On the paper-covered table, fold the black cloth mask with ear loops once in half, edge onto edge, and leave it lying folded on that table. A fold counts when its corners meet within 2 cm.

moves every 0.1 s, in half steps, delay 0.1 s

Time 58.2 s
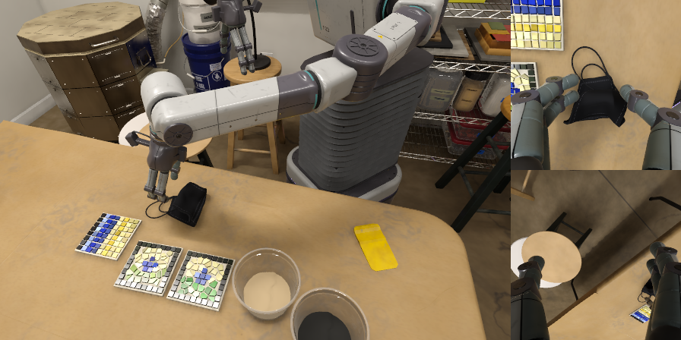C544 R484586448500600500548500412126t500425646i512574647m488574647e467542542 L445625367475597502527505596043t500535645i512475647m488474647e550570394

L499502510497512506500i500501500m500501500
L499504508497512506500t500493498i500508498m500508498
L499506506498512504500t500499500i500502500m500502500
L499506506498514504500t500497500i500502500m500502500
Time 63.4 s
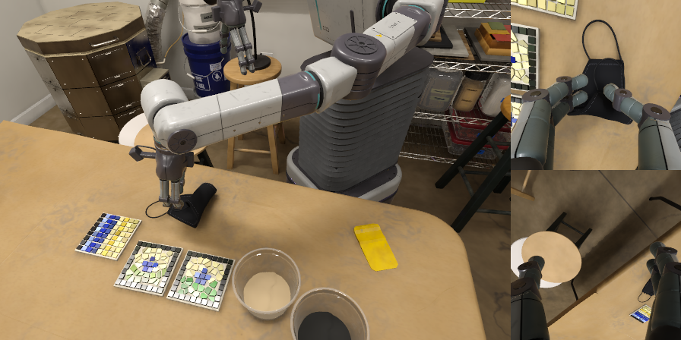C544 R484586448500600500548500412126t500425646i512574647m488574647e467542542 L452627361485599501508500600019t500518645i512482647m488482646e549569394

hold
L504494504
R502502502e495526491 L503492506
R500510502e489552487 L504492504e494510499
R500522502e484572484 Le495518491
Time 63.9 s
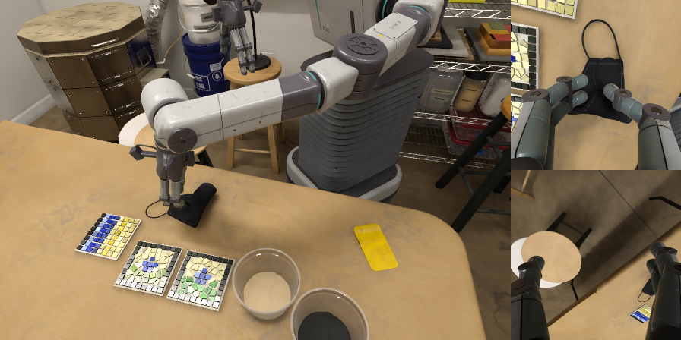C544 R484587448500600500548500412126t500425646i512574647m488574647e466543542 L452627362485599501508500600019t500518645i512482647m488482646e550569394

R498526502e482580482 L502494502e498522486
R500530502500500498500e482582480 Le498528482
R502532502e482584478 L504488504e498532480
R502538502e481590476 Le497536477
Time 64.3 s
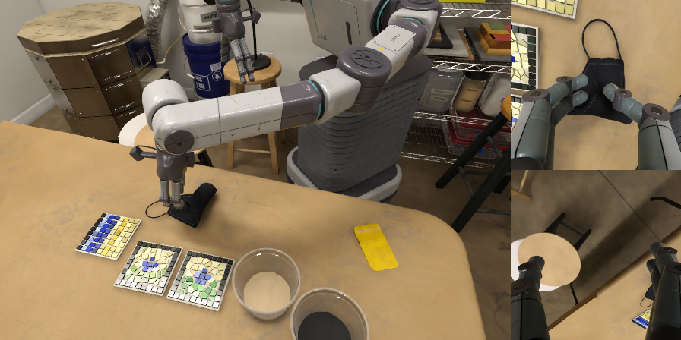C544 R483595448501600500548500412126t500425646i512574647m488574647e462563538 L452627361485599501508500600019t500518645i512482647m488482646e552575388

R502538502e481590476 Le495538477
R502540504e481590474 Le490540479
R500536504e483584474 Le490538481
R502534504e483578474 L502492504e488538482
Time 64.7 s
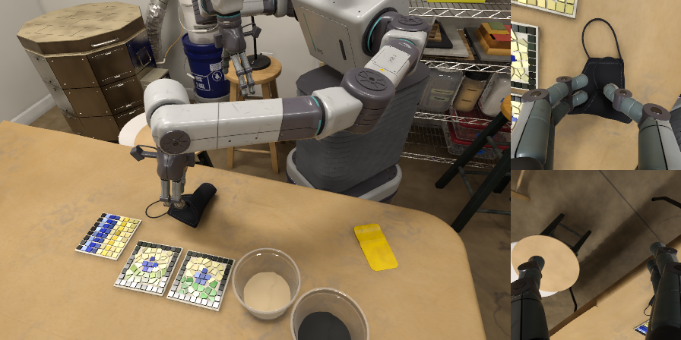C544 R483604448501600500548500412126t500425646i512574647m488574647e457581533 L452627362485599501508500600019t500518645i512482647m488482646e552583382

R504532504e484564478 L504496504e485538486
R504526502e486546484 L502498504e485536490
R504518502e487530490 L502496502e485528492
R504514504500500502500e489522493 Le484524496
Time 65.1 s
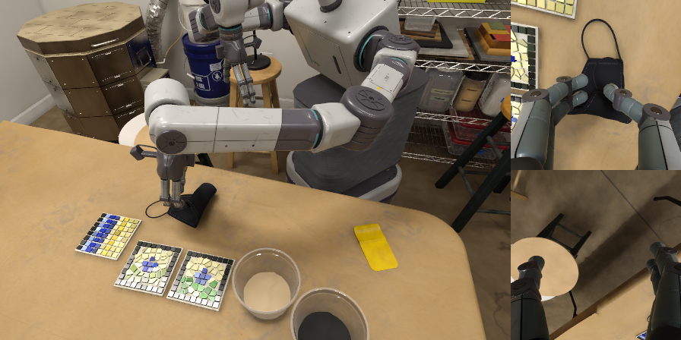C544 R484610448501600500548500412126t500425646i512574647m488574647e454591530 L452627362485599501508500600019t500518645i512482647m488482646e552590378

R502508504e492514497 L502500504
R504500504
R504496504 L502498502
hold
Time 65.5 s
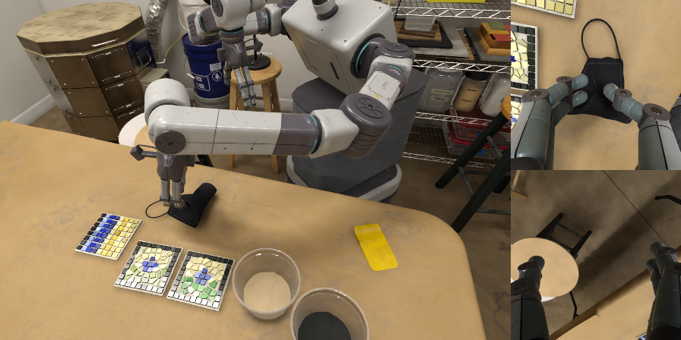C544 R484611448500600500548500412126t500425646i512574647m488574647e453592530 L452627362485599501508500600019t500518645i512482647m488482646e552592377

R500500502
hold
hold
L500506502500494496500
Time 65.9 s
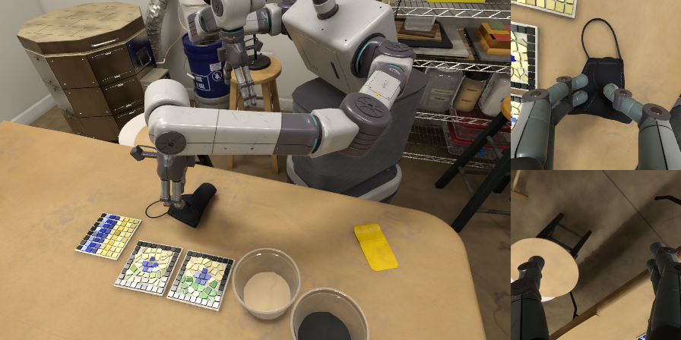C544 R484611448500600500548500412126t500425646i512574647m488574647e453592530 L452627362485599501508500600019t500518645i512482647m488482646e551592377

L496516502499486492500
L492530501500478486500
L492538499500474482500
L496538500500474484500
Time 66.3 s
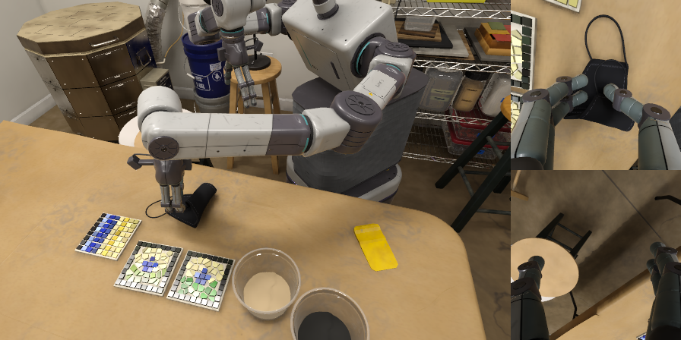C544 R484611448500600500548500412126t500425646i512574647m488574647e453592530 L451633361494600500494500600019t500518645i512482647m488482646e545592381

L500528502499480488500
L502514502501488494500
hold
hold
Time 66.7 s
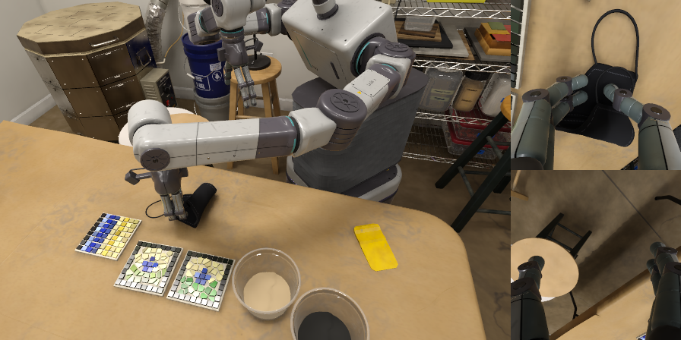C544 R484611448500600500548500412126t500425646i512574647m488574647e453592530 L451637361500600500484500599019t500518645i512482647m488482646e542593383

hold
Lt500497500i500504500m500504500
Lt500496500i500505500
L502498504m500505500
Lt500496500i500505500m500505500
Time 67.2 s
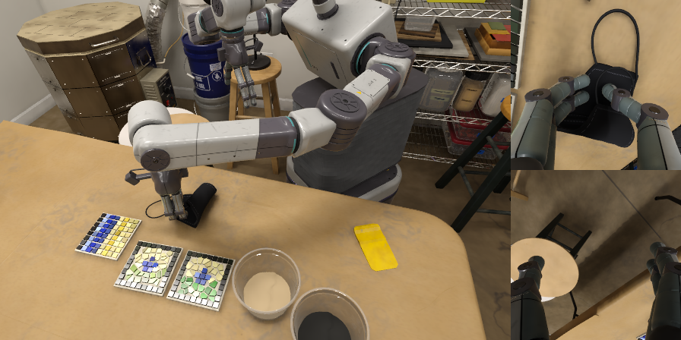C544 R484611448500600500548500412126t500425646i512574647m488574647e453592530 L450637361500600500485500599013t500516645i512485647m488485646e542593383

Lt500496500i500505500m500505500
Li500505500m500505500
Lt500496501i500505500m500505500
Lt500496501i500505500m500505500
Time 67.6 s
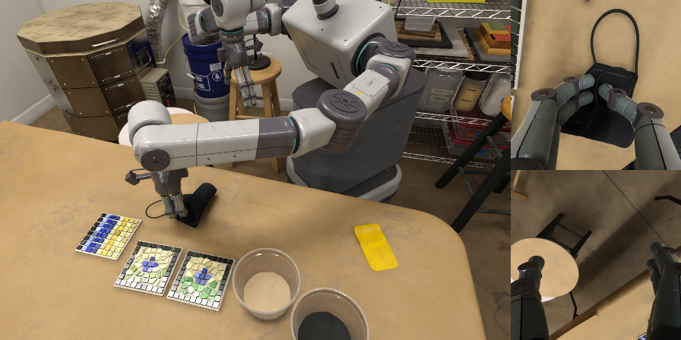C544 R484611448500600500548500412126t500425646i512574647m488574647e453592530 L450638361500600500485500599004t500512645i512491647m488490647e542593383

Lt500496500i500505500m500505500
Lt500495500i500505500m500505500
Lt500494500i500505500m500505500
Li500505500m500506500
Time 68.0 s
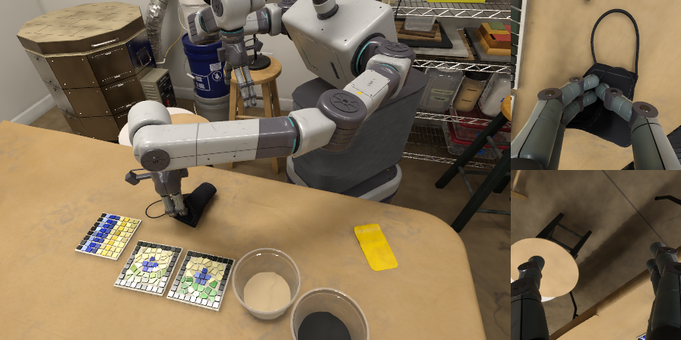C544 R484611448500600500548500412126t500425646i512574647m488574647e453592530 L450638361500600500485500599000t500507646i512496647m488495647e542593383

Lt500497499i500502499m500502499
Lt500495498i500504499m500505498
L502494502i500504498
L500486502m500506498
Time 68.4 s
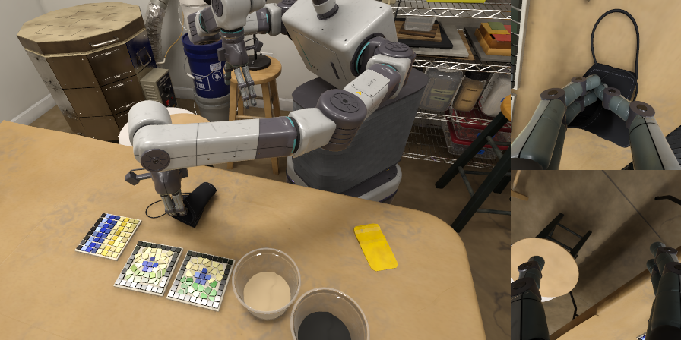C544 R484611448500600500548500412126t500425646i512574647m488574647e453592530 L450638361500600500485500599000t500506647i512498647m488495648e542593383

L496474502500504500500t500495498
L490464497498510500500m500505498
L485458494498516500500
L477458493500520504500
